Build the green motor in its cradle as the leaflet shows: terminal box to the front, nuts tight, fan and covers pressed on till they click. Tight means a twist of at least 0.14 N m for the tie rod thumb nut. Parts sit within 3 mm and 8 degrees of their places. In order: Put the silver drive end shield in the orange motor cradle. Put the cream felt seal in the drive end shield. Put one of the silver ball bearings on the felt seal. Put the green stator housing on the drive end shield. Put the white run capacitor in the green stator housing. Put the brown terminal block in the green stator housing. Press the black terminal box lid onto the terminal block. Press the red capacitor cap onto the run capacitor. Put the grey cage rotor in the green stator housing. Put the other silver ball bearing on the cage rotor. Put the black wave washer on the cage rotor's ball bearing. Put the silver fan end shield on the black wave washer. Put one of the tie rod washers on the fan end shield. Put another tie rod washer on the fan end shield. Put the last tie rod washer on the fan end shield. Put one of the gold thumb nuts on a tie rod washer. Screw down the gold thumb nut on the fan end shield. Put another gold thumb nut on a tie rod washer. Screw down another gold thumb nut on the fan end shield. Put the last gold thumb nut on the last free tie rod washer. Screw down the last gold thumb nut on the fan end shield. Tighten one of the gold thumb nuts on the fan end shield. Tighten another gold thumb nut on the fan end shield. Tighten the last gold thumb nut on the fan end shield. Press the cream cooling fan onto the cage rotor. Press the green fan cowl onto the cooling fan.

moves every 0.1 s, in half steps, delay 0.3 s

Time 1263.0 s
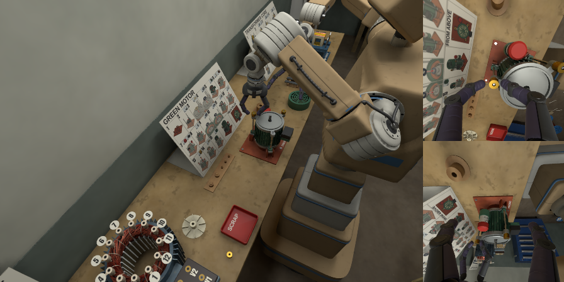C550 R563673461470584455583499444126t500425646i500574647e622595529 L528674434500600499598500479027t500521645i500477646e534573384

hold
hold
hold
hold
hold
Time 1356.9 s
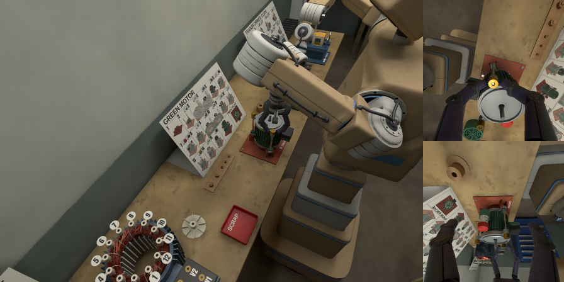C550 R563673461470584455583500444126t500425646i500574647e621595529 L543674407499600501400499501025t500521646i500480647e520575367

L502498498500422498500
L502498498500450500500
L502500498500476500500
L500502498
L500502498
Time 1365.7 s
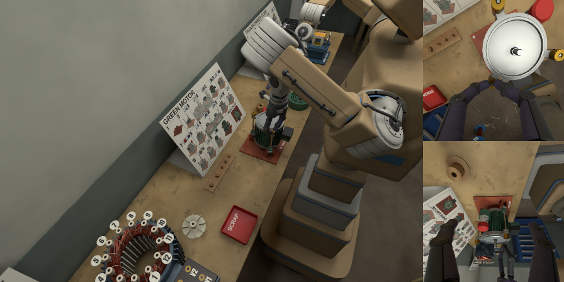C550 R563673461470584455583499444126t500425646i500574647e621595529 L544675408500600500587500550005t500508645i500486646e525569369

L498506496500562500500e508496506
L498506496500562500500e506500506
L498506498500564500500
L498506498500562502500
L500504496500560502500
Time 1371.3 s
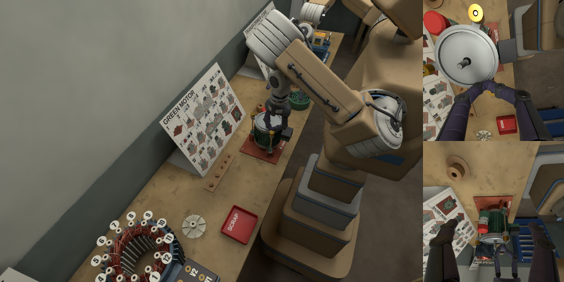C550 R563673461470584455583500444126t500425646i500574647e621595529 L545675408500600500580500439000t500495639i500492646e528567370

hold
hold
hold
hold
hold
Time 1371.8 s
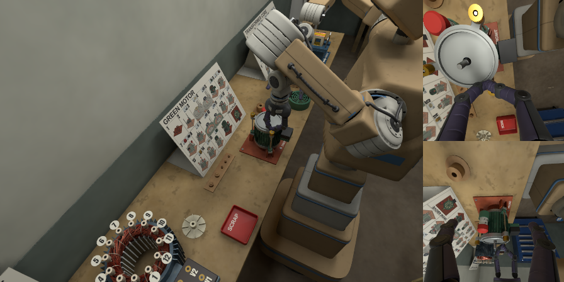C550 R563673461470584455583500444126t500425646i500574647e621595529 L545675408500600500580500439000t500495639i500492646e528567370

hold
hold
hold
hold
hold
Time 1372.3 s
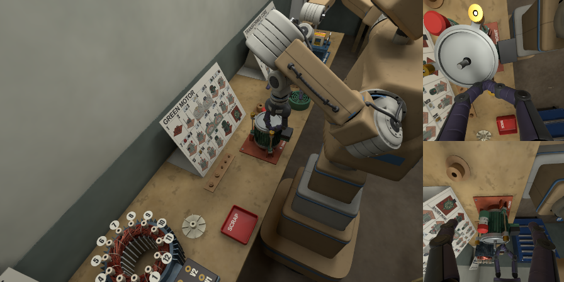C550 R563673461470584455583499444126t500425646i500574647e621595529 L545675408501600500580500439000t500495639i500492646e527567370

hold
hold
hold
hold
hold
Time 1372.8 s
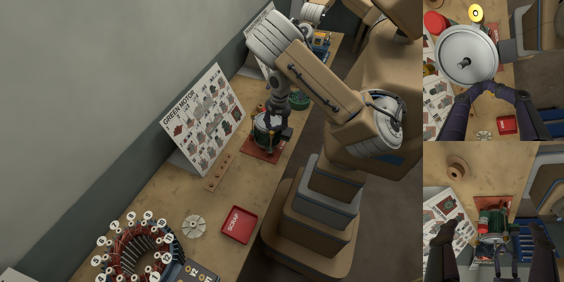C550 R563673461470584455583500444126t500425646i500574647e621595529 L545675408501600500580500439000t500495639i500492646e527567370

hold
hold
hold
hold
hold
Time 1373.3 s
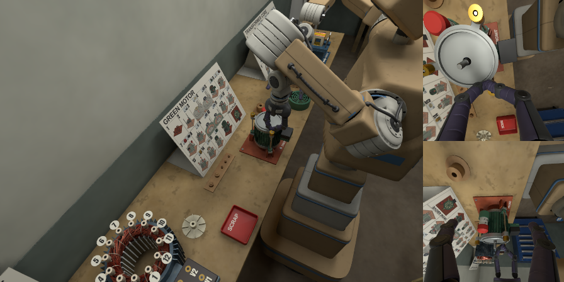C550 R563673461470584455583500444126t500425646i500574647e621595529 L545675408501600500580500439000t500495639i500492646e528567370

hold
hold
hold
hold
hold
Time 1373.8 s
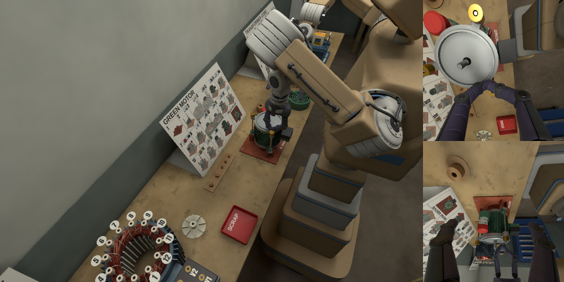C550 R563673461470584455583499444126t500425646i500574647e621595529 L545675408501600500580500439000t500495639i500492646e527567370

hold
hold
hold
hold
hold
hold
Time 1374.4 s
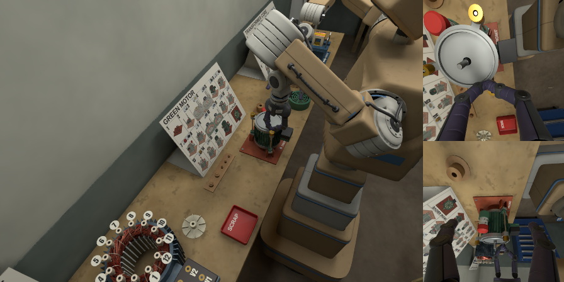C550 R563673461470584455583500444126t500425646i500574647e621595529 L545675408501600500580500439000t500495639i500492646e528567370

hold
hold
hold
hold
hold
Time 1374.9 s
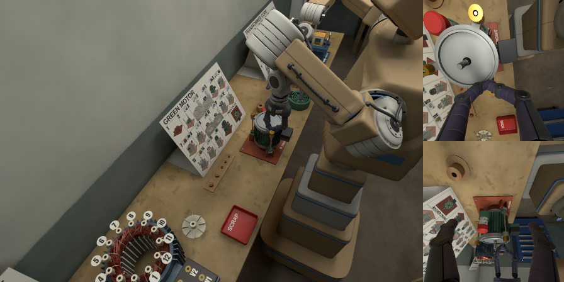C550 R563673461470584455583500444126t500425646i500574647e621595529 L545675408500600500580500439000t500495639i500492646e528567370

hold
hold
hold
hold
hold
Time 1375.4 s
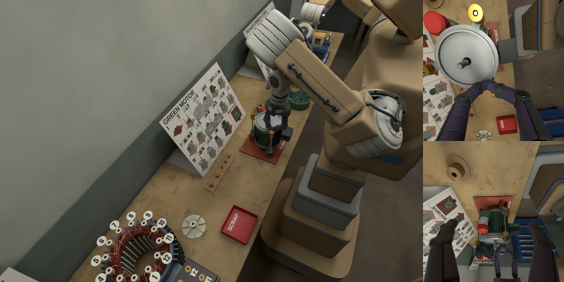C550 R563673461470584455583499444126t500425646i500574647e621595529 L545675408501600500580500439000t500495639i500492646e527567370

hold
hold
hold
hold
hold
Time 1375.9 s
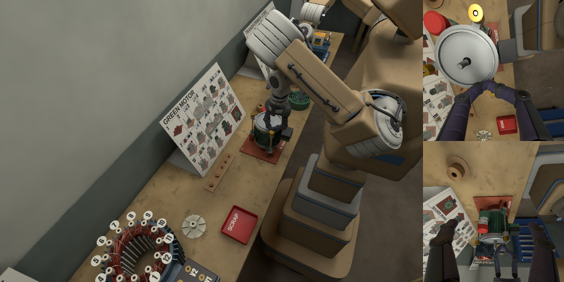C550 R563673461470584455583500444126t500425646i500574647e621595529 L545675408500600500580500439000t500495639i500492646e528567370

hold
hold
hold
hold
hold
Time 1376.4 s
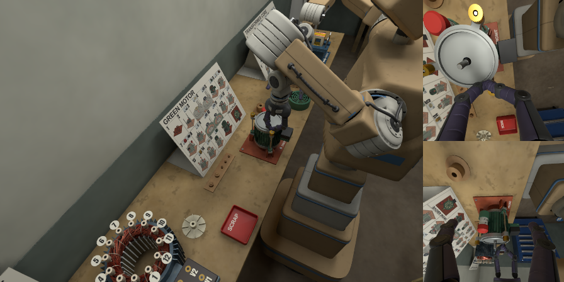C550 R563673461470584455583499444126t500425646i500574647e621595529 L545675408501600500580500439000t500495639i500492646e528567370

hold
hold
hold
hold
hold
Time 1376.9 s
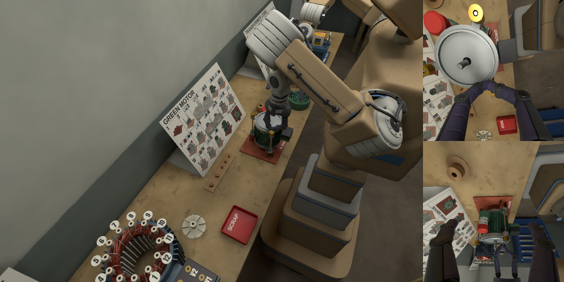C550 R563673461470584455583500444126t500425646i500574647e621595529 L545675408501600500580500439000t500495639i500492646e528567370

hold
hold
hold
hold
hold
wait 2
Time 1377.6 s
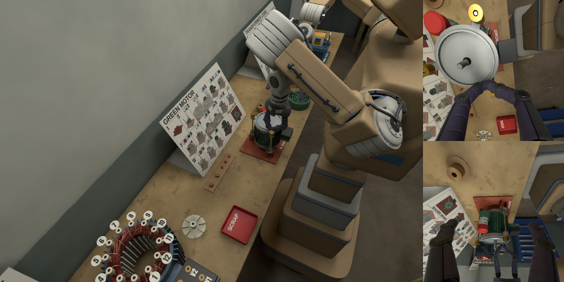C550 R563673461470584455583499444126t500425646i500574647e621595529 L545675408501600501580500439000t500495639i500492646e527567370

hold
hold
hold
hold
hold
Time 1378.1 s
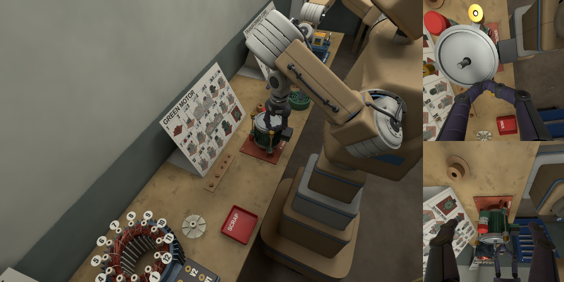C550 R563673461470584455583500444126t500425646i500574647e621595529 L545675408501600500580500439000t500495639i500492646e527567370

hold
hold
hold
hold
hold
hold
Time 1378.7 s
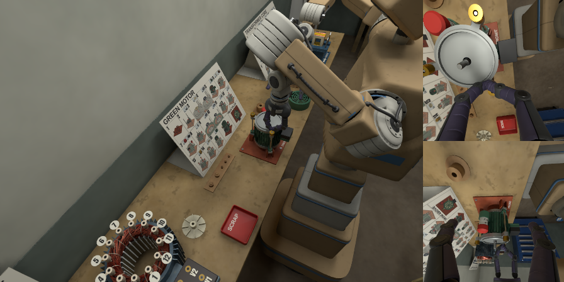C550 R563673461470584455583500444126t500425646i500574647e621595529 L545675408500600500580500439000t500495639i500492646e528567370

hold
hold
hold
hold
hold
hold
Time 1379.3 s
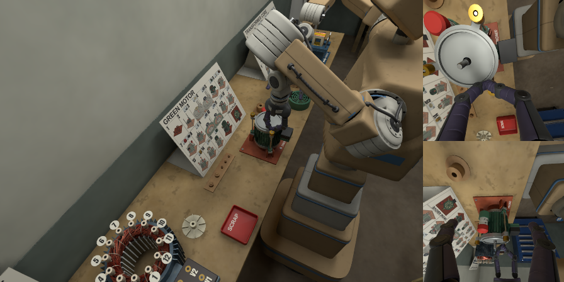C550 R563673461470584455583499444126t500425646i500574647e621595529 L545675408501600500580500439000t500495639i500492646e527567370

hold
hold
hold
hold
hold
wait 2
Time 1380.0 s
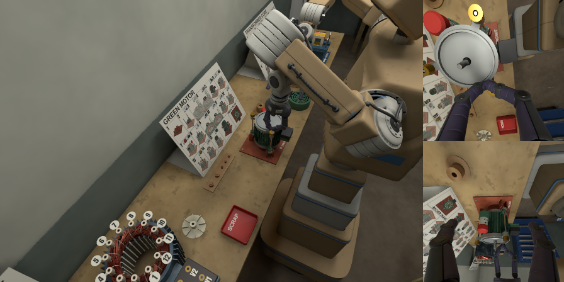C550 R563673461470584455583499444126t500425646i500574647e621595529 L545675408500600500580500439000t500495639i500492646e528567370

hold
hold
hold
hold
hold
hold
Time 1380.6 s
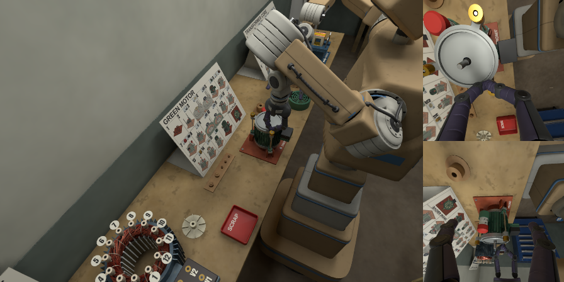C550 R563673461470584455583500444126t500425646i500574647e621595529 L545675408500600500580500439000t500495639i500492646e527567370

hold
hold
hold
hold
hold
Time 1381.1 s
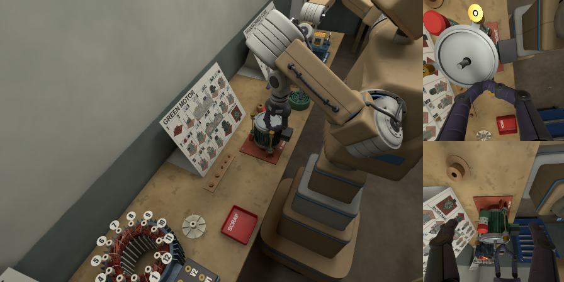C550 R563673461470584455583500444126t500425646i500574647e621595529 L545675408500600500580500439000t500495639i500492646e528567370

hold
hold
hold
hold
hold
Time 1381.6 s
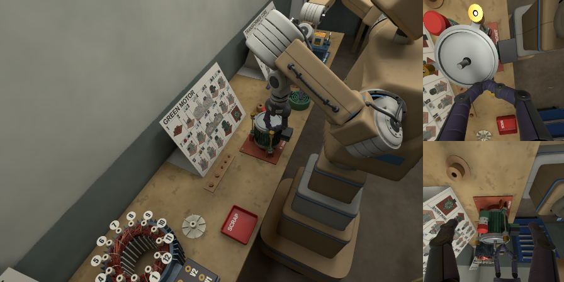C550 R563673461470584455583500444126t500425646i500574647e621595529 L545675408500600500580500439000t500495639i500492646e527567370

hold
hold
hold
hold
hold
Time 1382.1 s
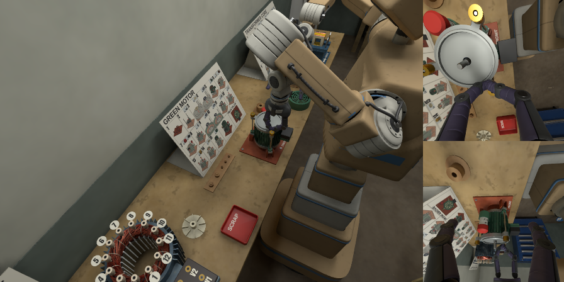C550 R563673461470584455583499444126t500425646i500574647e621595529 L545675408500600500580500439000t500495639i500492646e528567370

hold
hold
hold
hold
hold
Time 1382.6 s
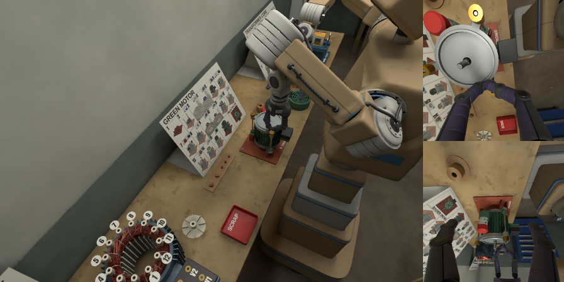C550 R563673461470584455583499444126t500425646i500574647e621595529 L545675408501600501580500439000t500495639i500492646e527567370

hold
hold
hold
hold
hold
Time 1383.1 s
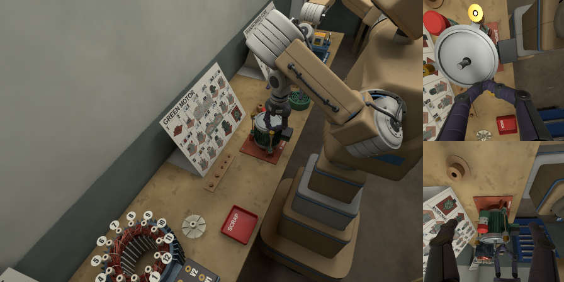C550 R563673461470584455583500444126t500425646i500574647e621595529 L545675408500600500580500439000t500495639i500492646e528567370

hold
hold
hold
hold
hold
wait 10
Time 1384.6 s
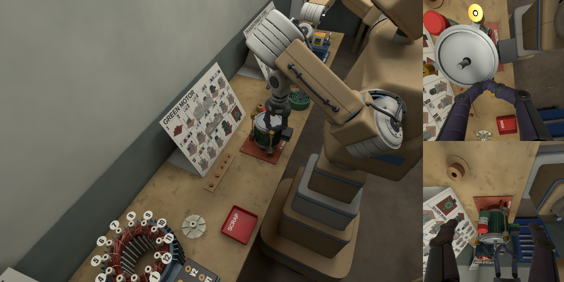C550 R563673461470584455583500444126t500425646i500574647e621595529 L545675408500600500580500439000t500495639i500492646e528567370

hold
hold
hold
hold
hold
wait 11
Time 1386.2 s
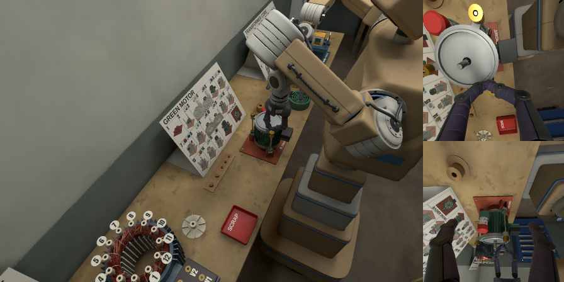C550 R563673461470584455583500444126t500425646i500574647e621595529 L545675408500600500580500439000t500495639i500492646e528567370

hold
hold
hold
hold
hold
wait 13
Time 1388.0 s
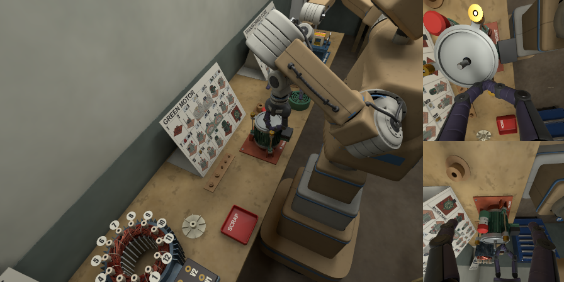C550 R563673461470584455583500444126t500425646i500574647e621595529 L545675408500600500580500439000t500495639i500492646e528567370

hold
hold
hold
hold
hold
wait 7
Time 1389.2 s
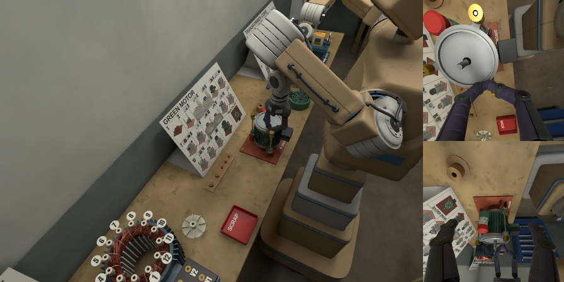C550 R563673461470584455583500444126t500425646i500574647e621595529 L545675408500600500580500439000t500495639i500492646e528567370

hold
hold
hold
hold
hold
hold
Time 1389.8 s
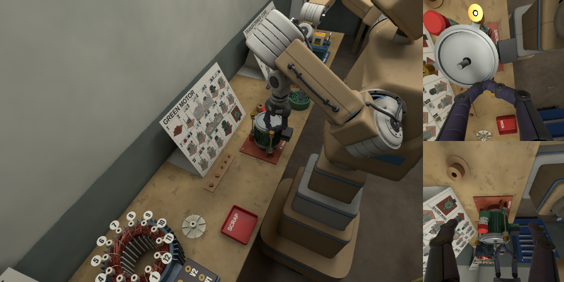C550 R563673461470584455583500444126t500425646i500574647e621595529 L545675408500600500580500439000t500495639i500492646e528567370

hold
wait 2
L494498490t500495499i500526486
L494498492t500497500i500522489
L496496492t500499501i500519491
L496496494t500501503i500517493
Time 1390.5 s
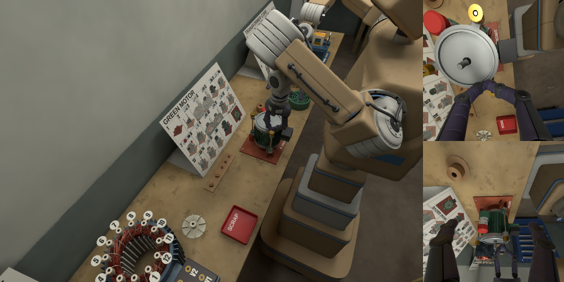C550 R563673461470584455583499444126t500425646i500574647e621595529 L545675408500600500580500439000t500495639i500492646e528567370

L496494494t500501503i500516494
L496494494t500501503i500515494
L494496494i500514494
L494498492
L496498492
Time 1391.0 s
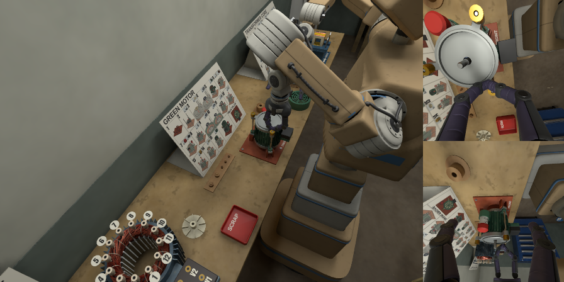C550 R563673461470584455583500444126t500425646i500574647e621595529 L545675409501600500580499440000t500497641i500491647e528567371

L498498492t500496498
L500498490i500513495
L502498490t500496498
L504498492
L504498494i500513495
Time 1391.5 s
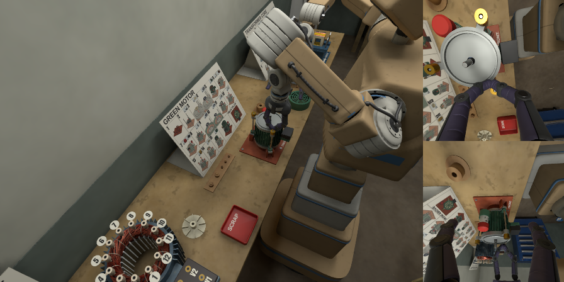C550 R563673461470584455583499444126t500425646i500574647e621595529 L545674410500600501580500440000t500501645i500491647e529566371

L504498496
L502498498
L502498498t500497499
L502498498i500511495
L502498500t500497499
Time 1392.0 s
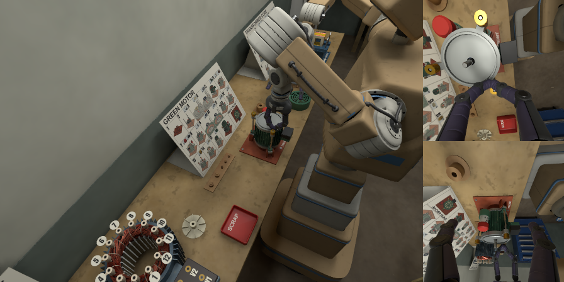C550 R563673461470584455583500444126t500425646i500574647e621595529 L546674410500600500580500440000t500501645i500492648e529566372

L502496500
L502492500i500509496
L502488498i500508496
L502486498
L502484496
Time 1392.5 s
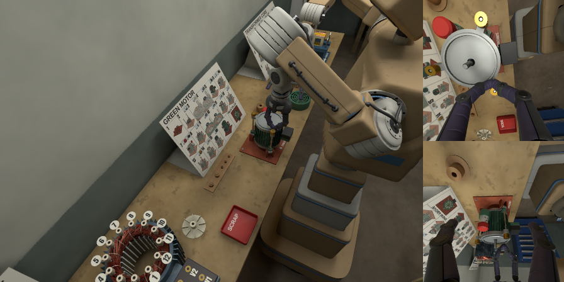C550 R563673461470584455583499444126t500425646i500574647e621595529 L546673411500600500580500440000t500503646i500494647e530566372

L500482496t500496498i500509496
L500480496
L500484496
L502490498
hold
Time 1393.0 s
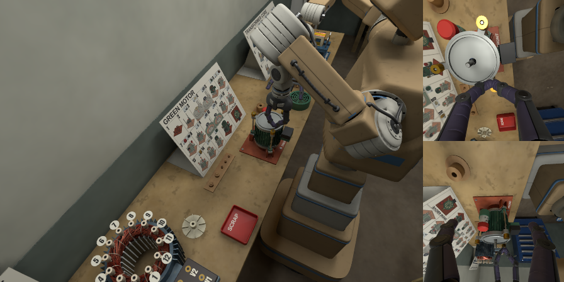C550 R563673461470584455583499444126t500425646i500574647e621595529 L546670411500600500580500440000t500503645i500494647e530563370

hold
L502498496
hold
hold
hold
hold
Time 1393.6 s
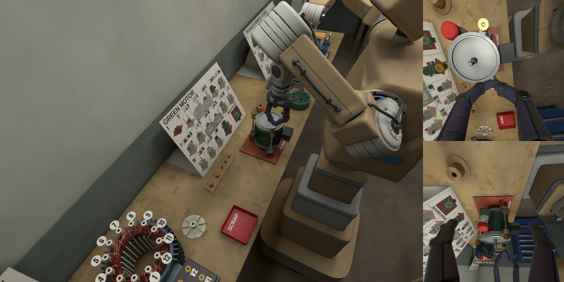C550 R563673461470584455583499444126t500425646i500574647e621595529 L546668411500600500580500440000t500503645i500494647e531563369

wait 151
L498498494500496500500t500498498i500507496
L494498488500492500500t500506500i500498499
L492500484t500516501i500488500
L492500482t500517501i500485501
L492502484i500487501
L496504488
L498510492t500502500
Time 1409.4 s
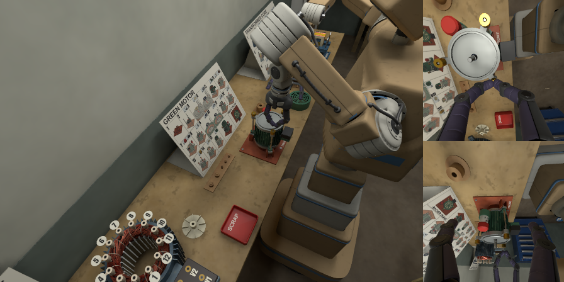C550 R563673461470584455583499444126t500425646i500574647e621595529 L545669409500600500582500443008t500513646i500488646e529563367

L500514496e498506508
L502514498
L502514498
L502510496
L500504498
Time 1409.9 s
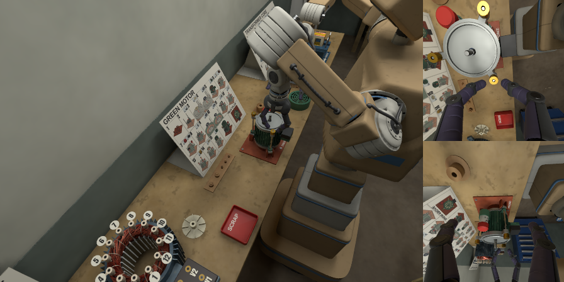C550 R563673461470584455583499444126t500425646i500574647e621595529 L543671407500600499582500443027t500522646i500479647e529564368

L502500498
hold
hold
hold
L500498496500486500500
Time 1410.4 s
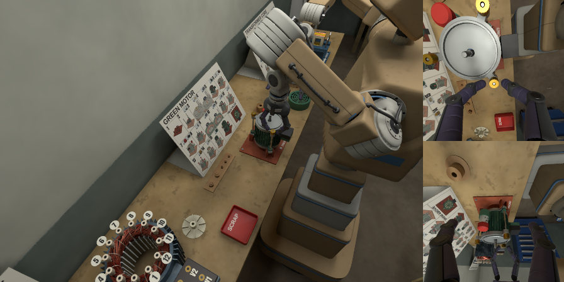C550 R563673461470584455583499444126t500425646i500574647e621595529 L544674407500600499582500443027t500522646i500478647e528565369

L500498496500468500500
L502498496500438500500
L502498498502410500500
L502498498502396500500e492508498
L502498498500394500500e494508500
L502498498500396500500e494510500
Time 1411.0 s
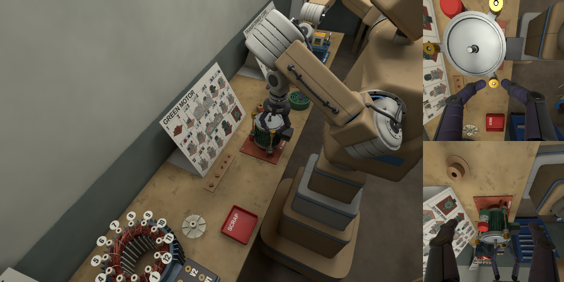C550 R563673461470584455583499444126t500425646i500574647e621595529 L544674407500600499596500472027t500522646i500478647e527567368

L500498496500398500500e492510498
L500498496500422500500
L502500498500452500500
L502502498500478500500
L502502498500492500500
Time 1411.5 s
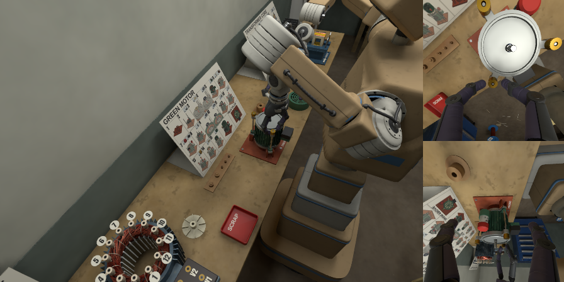C550 R563673461470584455583500444126t500425646i500574647e621595529 L543674408500600500580500559027t500522646i500478647e525568368

L502502498
L502502498
hold
L500502496
hold
